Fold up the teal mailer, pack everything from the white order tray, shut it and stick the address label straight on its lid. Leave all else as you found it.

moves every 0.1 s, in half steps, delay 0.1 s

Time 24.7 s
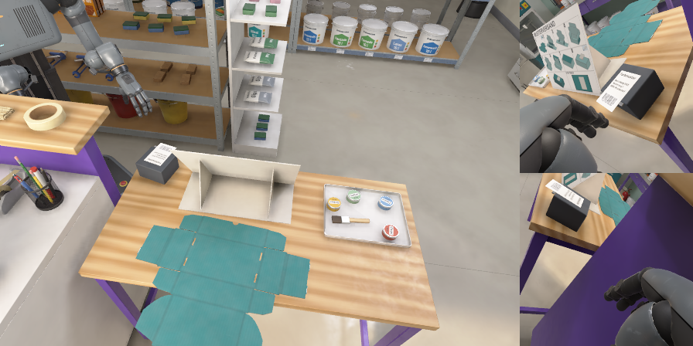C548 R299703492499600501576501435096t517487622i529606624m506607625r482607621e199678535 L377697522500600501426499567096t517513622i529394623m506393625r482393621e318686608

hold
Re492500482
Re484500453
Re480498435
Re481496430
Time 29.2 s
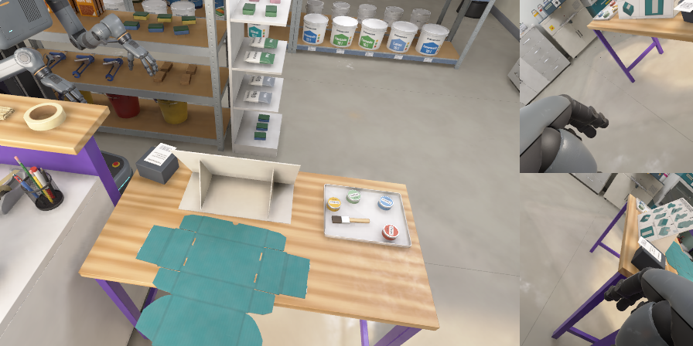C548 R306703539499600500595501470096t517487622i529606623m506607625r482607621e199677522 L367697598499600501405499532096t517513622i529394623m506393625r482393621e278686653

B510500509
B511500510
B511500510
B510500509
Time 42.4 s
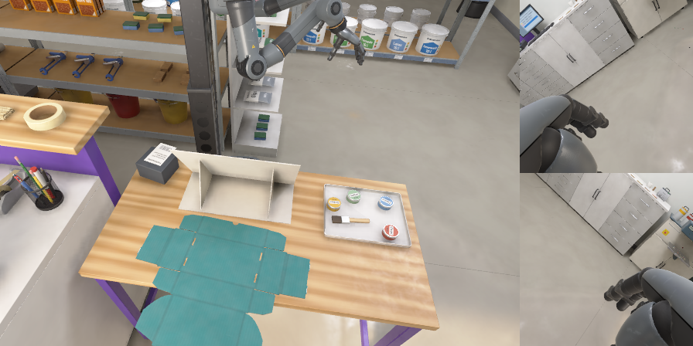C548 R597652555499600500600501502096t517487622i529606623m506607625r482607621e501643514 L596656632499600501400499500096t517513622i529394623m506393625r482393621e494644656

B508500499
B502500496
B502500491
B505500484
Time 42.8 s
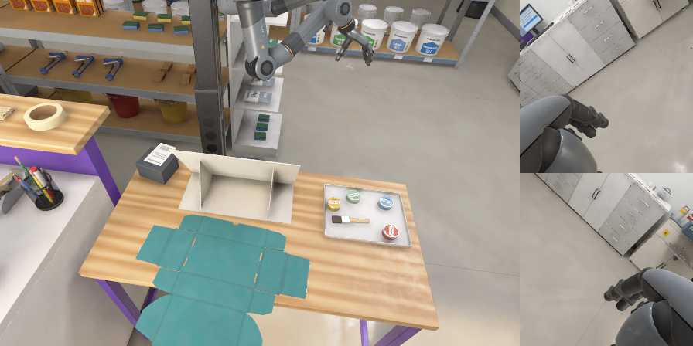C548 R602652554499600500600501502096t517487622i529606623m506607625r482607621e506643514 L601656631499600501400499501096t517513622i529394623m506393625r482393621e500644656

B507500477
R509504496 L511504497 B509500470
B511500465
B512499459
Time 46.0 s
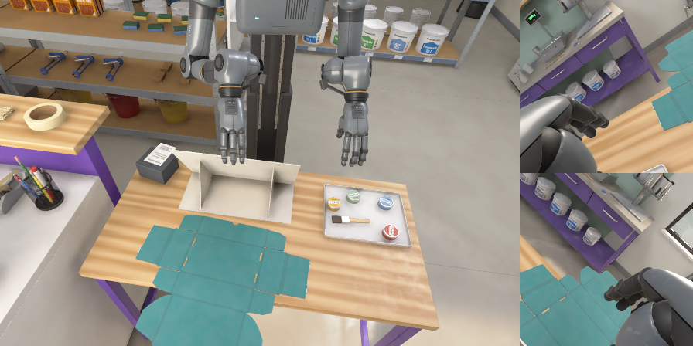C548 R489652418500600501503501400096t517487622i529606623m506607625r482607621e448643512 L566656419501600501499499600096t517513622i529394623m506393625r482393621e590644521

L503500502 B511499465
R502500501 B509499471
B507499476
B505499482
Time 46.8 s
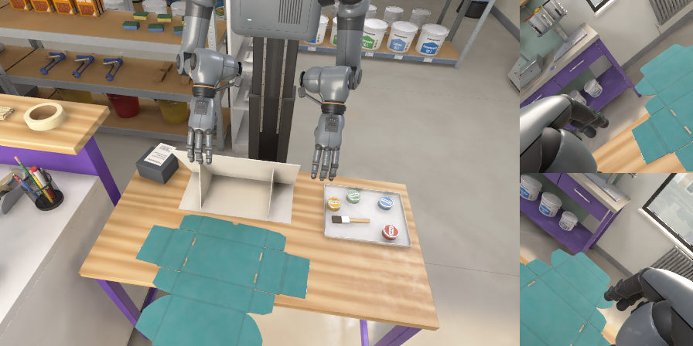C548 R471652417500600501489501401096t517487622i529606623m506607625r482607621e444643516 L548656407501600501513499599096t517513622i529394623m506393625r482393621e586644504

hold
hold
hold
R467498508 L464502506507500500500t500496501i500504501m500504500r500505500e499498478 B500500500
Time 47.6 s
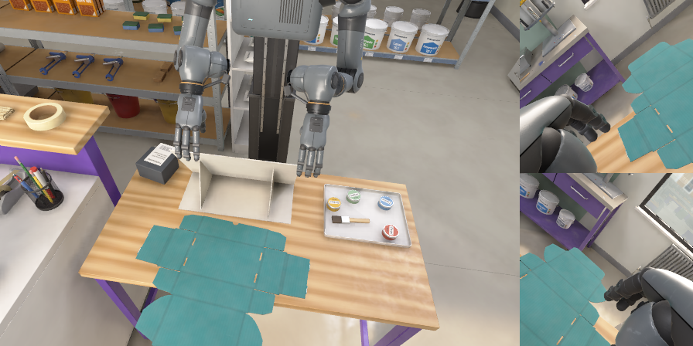C548 R460651420500600501489501401096t517487622i529606623m506607625r482607621e440642522 L536657410503600509513490599086t517505624i528403625m506402625r483402621e584643497

R424500522 L415506522517502499500t500495500i500504500m500505500r500504500e476486446
R427498522500502500500 L418506521517500499500m500501500e482480440
R425498521 L418506521517500499500t500489501i500506500m500503500e482476436
R424498518 L417508518517500499500t500497500i500501500m500501500e475474436
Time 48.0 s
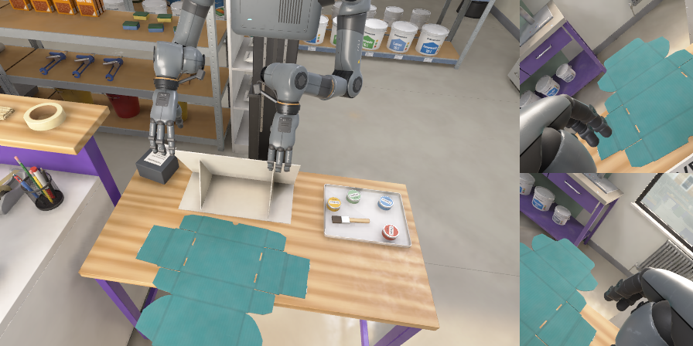C548 R443651425501600501488501401096t517487622i529606623m506607625r482607621e434640530 L516658415504597522514477596073t517499624i528409625m506409625r483409621e580640484

R425498516 L415508517517500499500t499500500e472470437
R428498516 L417508518514502499500t500503499e470466441
R440498515 L422512519513502501500t500502500e468468448
R464498509 L438524522509500501500e481474461
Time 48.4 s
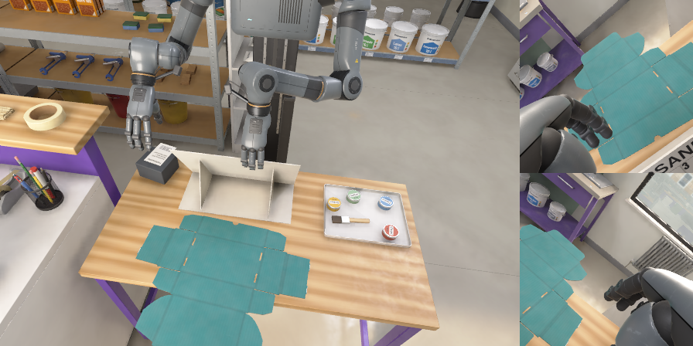C548 R427651428501600501488501401096t517487622i529606623m506607625r482607621e430637535 L498660420507594534513465593069t517496624i527411625m506410625r484410621e574634470

L456536523e496480472
L473544521e506486482
L486544520e505498499
L496542519e507508511
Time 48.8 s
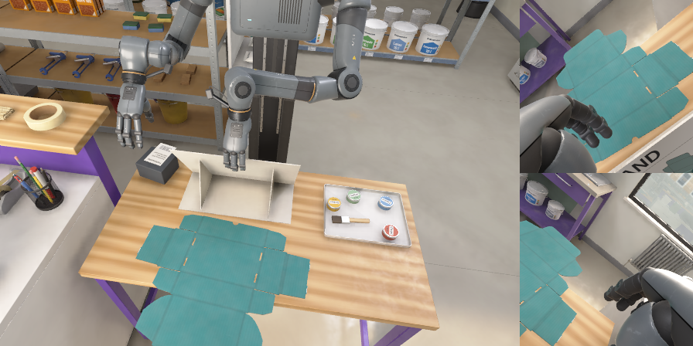C548 R422650430501600501488501401096t517487622i529606623m506607625r482607621e429637536 L487667425507592538513461591070t517497624i527411625m506410625r484410621e571629463

L503542518
L504542516
L504538516
L504522509
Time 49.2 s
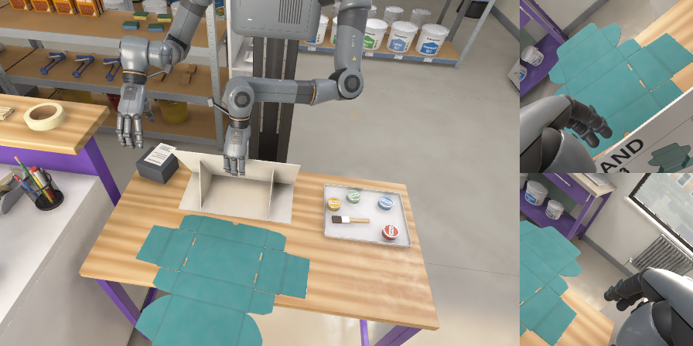C548 R422650429500600501488501401096t517487622i529606623m506607625r482607621e429637536 L487677429507592538513462591070t517496624i527411625m506410625r484410621e573631466

hold
hold
hold
Lt500496500i500505500m500505500r500505500
hold
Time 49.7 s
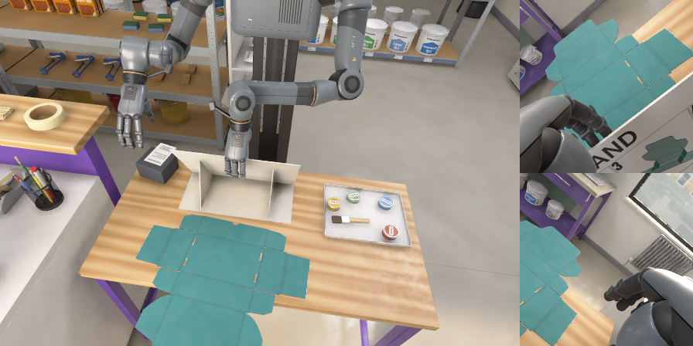C548 R422650429500600501488501401096t517487622i529606623m506607625r482607621e429637536 L487680430506592538513462591070t517496624i527411625m506410625r484410621e573632467

Lm500505500r500505500
Lt500496500i500505500m500505500r500505500
Li500505500m500505500r500505500
Lt500496500i500505500m500505500r500505500
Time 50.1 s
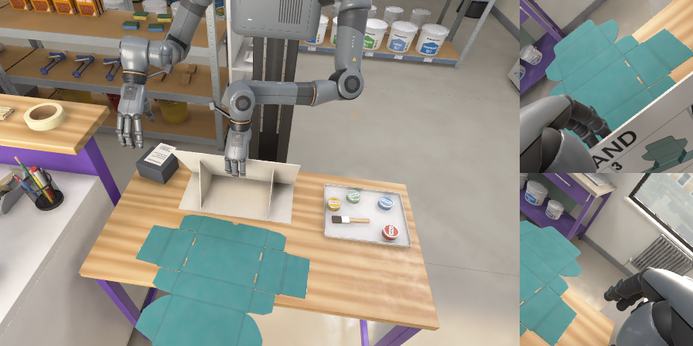C548 R422650429500600501488501401096t517487622i529606623m506607625r482607621e429637536 L487680430506592538513462591060t517492624i527416625m506416625r484416621e573632467

Lt500496500i500505500m500505500r500505500
Lt500496500i500505500m500505500r500505500
Lt500496500i500505500m500505500r500505500
Lt500496500i500505500m500505500r500505500
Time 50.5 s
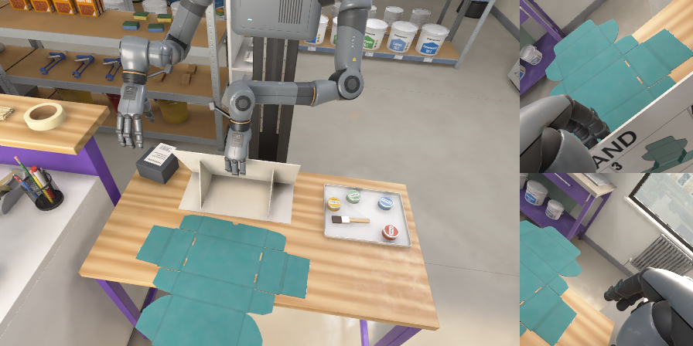C548 R422650429500600501488501401096t517487622i529606623m506607625r482607621e429637536 L487680430506592538513462591049t517488624i526423625m506422625r485422621e573632467

Lt500496500i500505500m500505500r500505500
Lt500496500i500505500m500505500r500505500
Lt500495500i500505500m500505500r500505500
Lt500495500i499505500m500505500r500505500
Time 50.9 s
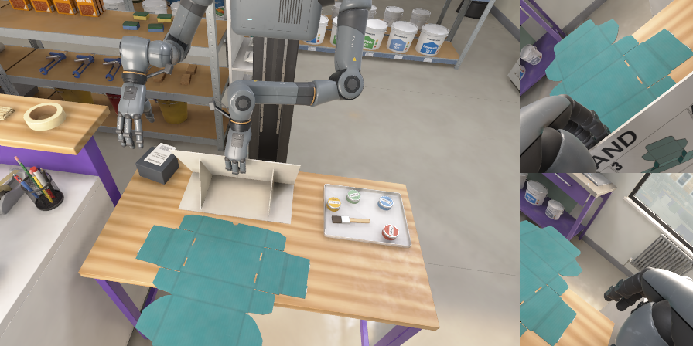C548 R422650429500600501488501401096t517487622i529606623m506607625r482607621e429637536 L487680430506592538513462591038t517483624i526429625m506428625r485428621e573632467

Lt500495500i499505500m500505500r500505500
Lt500495500i499505500m500505500r500505500
Lt500494500i499506500m500505500r500505500
Lt500494500i499506500m500505500r500505500
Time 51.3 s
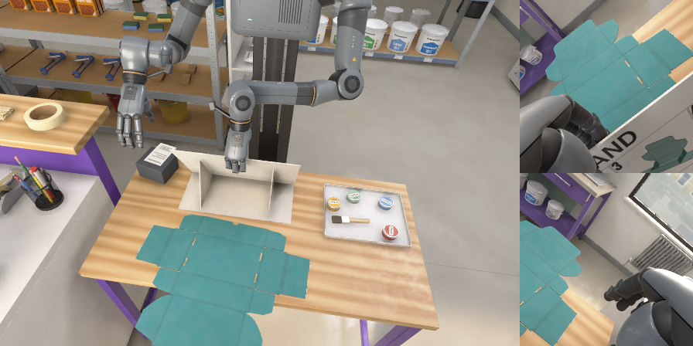C548 R422650429500600501488501401096t517487622i529606623m506607625r482607621e429637536 L487680430506592538513462591026t517478624i525435625m506435625r486434621e573632467

Lt500494500i499506500m500505500r500505500
Lt500494500i499506500m500505500r500505500
Lt500494500i499506500m500505500r500505500
Lt500494500i499506500m500505500r500505500
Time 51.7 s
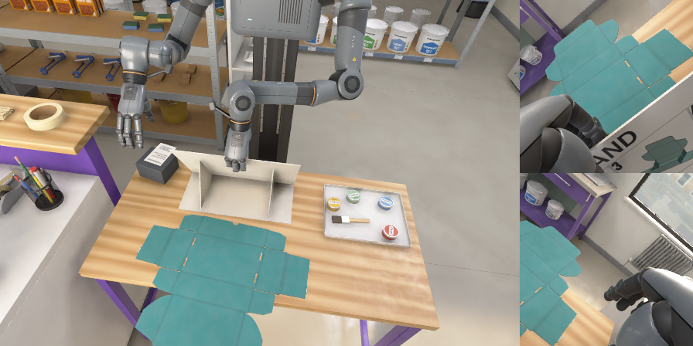C548 R422650429500600501488501401096t517487622i529606623m506607625r482607621e429637536 L487680430506592538513462591013t517471624i524442625m506441625r486440621e573632467

Lt500494500i500505500m500506500r500505500
Lt500494500m500505500r500505500
Lt500494500i500502499
Lt500496498i500505498m500502499r500505500
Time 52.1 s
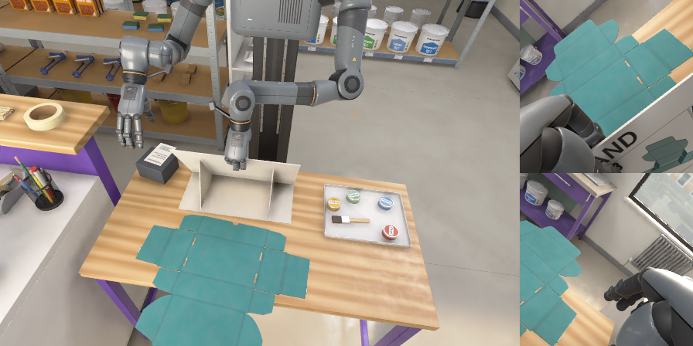C548 R422650429500600501488501401096t517487622i529606623m506607625r482607621e429637536 L487680430506592538513462591001t517464624i524447626m506447625r487446621e573632467

L501500503t501489496i499509497m500503498r500503499
Lt502483493i499512496m500505497r500504498
Lt502480492i499512495m500505497r500504498
L500496500i499512495m500505497
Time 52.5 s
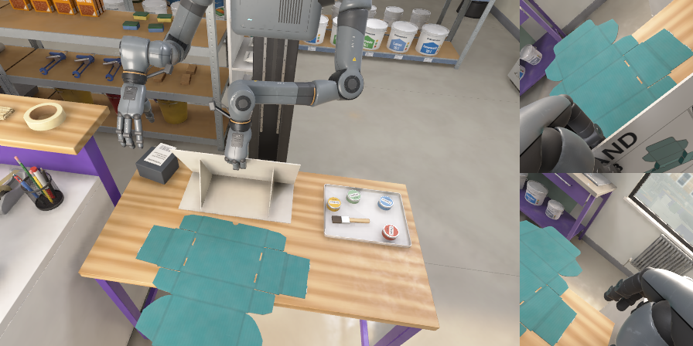C548 R422650429500600501488501401096t517487622i529606623m506607625r482607621e429637536 L487680430506592538513462591000t517463624i524449625m506448625r487448622e573632467

L500490500
L499484502m500505498
L497484501
L498488499
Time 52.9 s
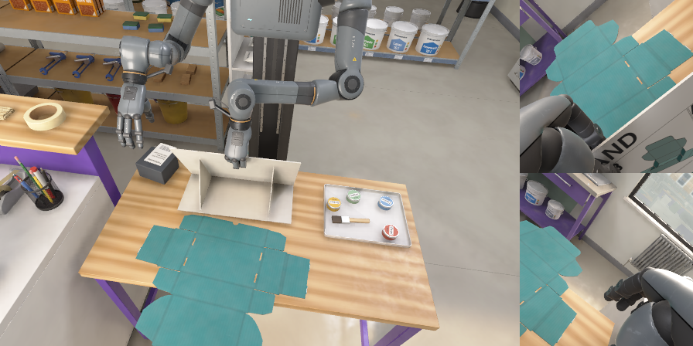C548 R422650429500600501488501401096t517487622i529606623m506607625r482607621e429637536 L487678430506592538514462591000t517463623i524449625m506448624r487448621e573632467

L500492500
hold
hold
hold
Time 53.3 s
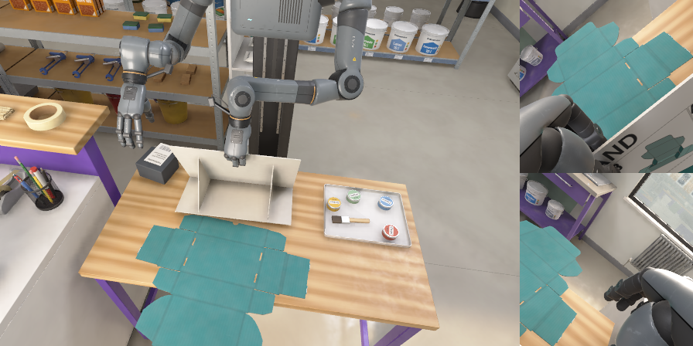C548 R422650429500600501488501401096t517487622i529606623m506607625r482607621e429637536 L487677430506592538513462591000t517463623i524449625m506448625r487449621e573631467

L500488500t504472488i499517493m500507496r500504498
L500476500t505467484i498520491m500509495r500505498
L500472500
L504472500
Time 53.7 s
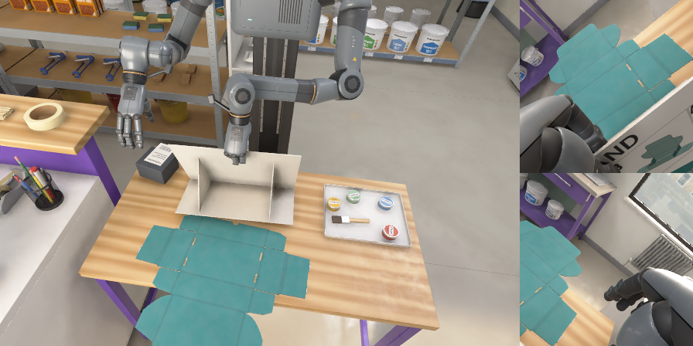C548 R422650429500600501488501401096t517487622i529606623m506607625r482607621e429637536 L487674430506592538513462591000t517463624i524449625m506449624r487449621e573631467

L514464499498500499500t505466483m500508496
L525456496497500501500
L531456495497500501500
L532458498496500500500
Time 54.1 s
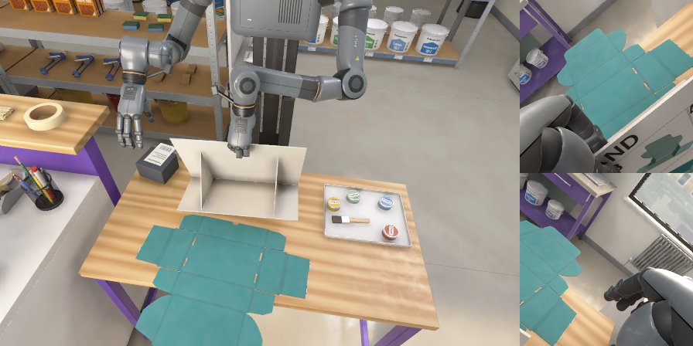C548 R422651429501600501488501401096t517487622i529606623m506607625r482607621e429637536 L491666429506593536513463592000t517463624i524450625m506449624r487450621e575631466

L532456498496500500500e527492493
L533456496497500501500
L533456496498500499500
L530460497497500498500
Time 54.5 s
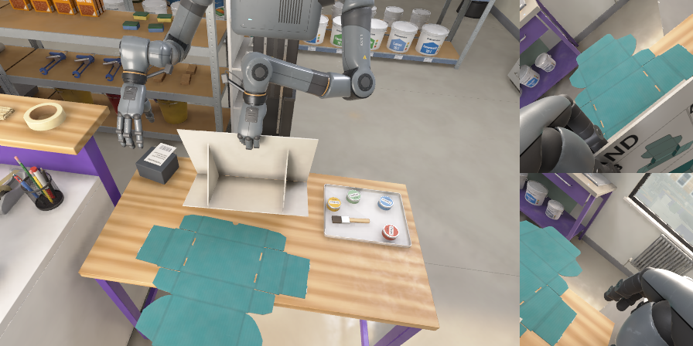C548 R422650429500600501488501401096t517487622i529606623m506607625r482607621e429636536 L498656428505594533514467593000t517463624i524449625m506449624r487450621e581629465

L519476500
L507492500500500500500
L500498500
hold
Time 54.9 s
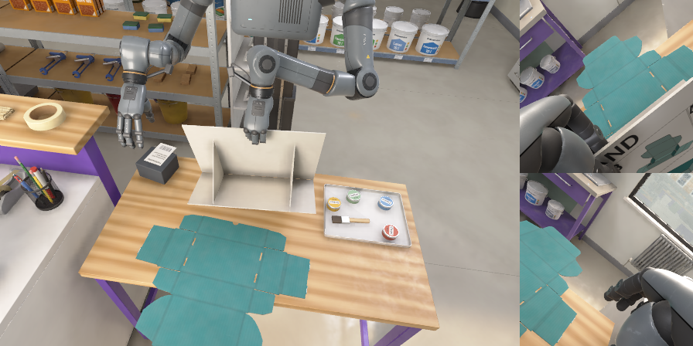C548 R422650429500600501488501401096t517487622i529606623m506607625r482607621e429636536 L501652428505595532513468594000t517463624i524449625m506449624r487450621e584629465

B501500500
B509500500
B523500500
B538500501
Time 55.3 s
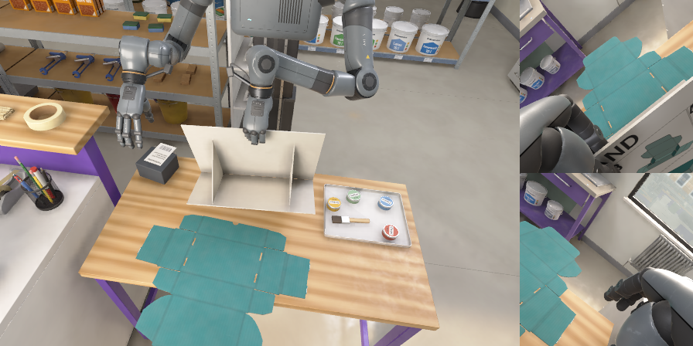C548 R422650428500600500488500401096t517487622i529606623m506607625r482607621e429637534 L501652427506595531514468594000t517463624i524450625m506449624r487450621e583629463

Lt506466483m500507496r500504498 B547500502
B550500502
B545500501
B535500501
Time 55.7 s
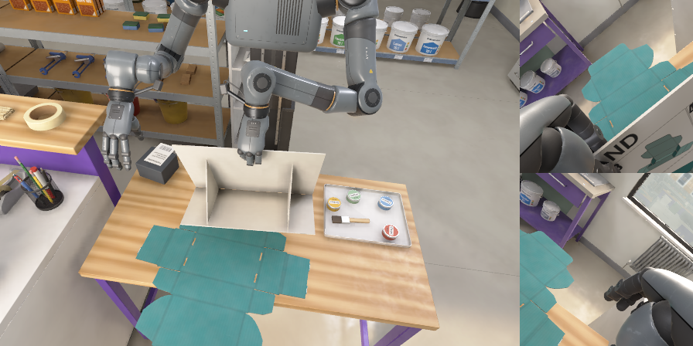C548 R419651405501600501488501401096t517487622i529606623m506607625r482607621e426637516 L498653404506595532514467594000t517463624i524449625m506449624r487450621e581629444

B519500500
hold
hold
hold
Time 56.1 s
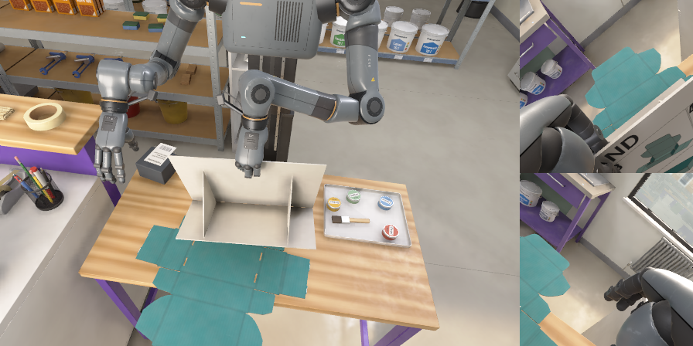C548 R418651399501600501488501401096t517487622i529606623m506607625r482607621e425636505 L497653397506595532513467594000t517463624i524449625m506449624r487450621e580629435

hold
L499502490500500500500
hold
hold
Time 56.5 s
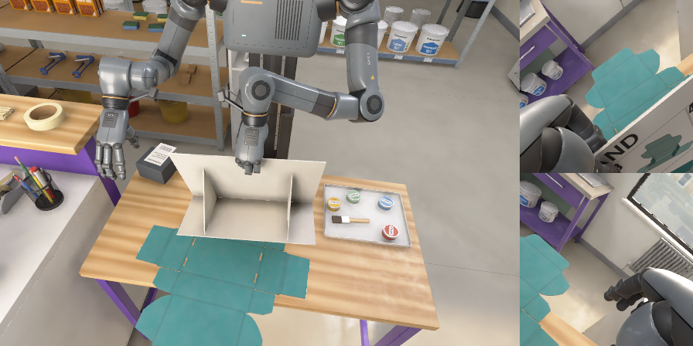C548 R418651399500600501488501401096t517487622i529606623m506607625r482607621e425636506 L497653398505595531514468594000t517463624i524449625m506449624r487450621e580629435

hold
hold
hold
L524498484
